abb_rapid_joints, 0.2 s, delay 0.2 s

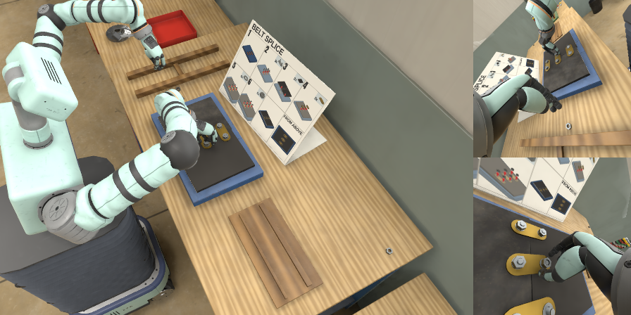R joints 126 35 -104 103 114 -103 163, 518 -34 912, 0 0 -100, 79 -61 0, 19, tips 13 17 105, 13 61 105, 5 37 62. L joints 71 95 -41 112 143 -78 -6, 470 272 1004, -1 1 -100, -42 91 1, 0, tips 11 -49 99, 17 -33 102, 4 -37 102. Torso joints 162. Base. Camera 290 -717 1887, 25 50 -83, 90 -44 0
T_ROB_R: MoveAbsJ [126.4,34.7,-103.8,103.4,113.8,-103.0,163.5], vmax, fine, tool0;
T_ROB_R: g_MoveTo 19.0;
T_ROB_R: Set_thumb [12.7,17.3,104.6];
T_ROB_R: Set_index [13.0,60.8,105.0];
T_ROB_R: Set_middle [5.4,36.9,61.9];
T_ROB_L: MoveAbsJ [70.9,94.8,-40.8,111.9,143.4,-78.5,-6.4], vmax, fine, tool0;
T_ROB_L: g_MoveTo 0.0;
T_ROB_L: Set_thumb [11.4,-49.0,98.8];
T_ROB_L: Set_index [16.6,-32.6,101.5];
T_ROB_L: Set_middle [3.6,-36.5,102.4];
Set_torso [162.0];
Set_base [0.0,0.0,0.0];

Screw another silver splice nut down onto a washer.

T_ROB_R: MoveAbsJ [112.9,49.6,-91.1,115.7,86.2,-85.0,118.2], vmax, fine, tool0;
T_ROB_R: g_MoveTo 19.1;
T_ROB_R: Set_thumb [12.9,17.4,104.6];
T_ROB_R: Set_index [12.9,60.8,105.0];
T_ROB_R: Set_middle [5.4,37.0,61.5];
T_ROB_L: MoveAbsJ [70.9,94.9,-40.8,111.9,143.4,-78.5,-6.4], vmax, fine, tool0;
T_ROB_L: Set_thumb [14.4,-49.3,98.3];
T_ROB_L: Set_index [16.4,-31.0,100.7];
T_ROB_L: Set_middle [3.7,-36.9,102.0];
Set_base [0.1,0.0,0.0];
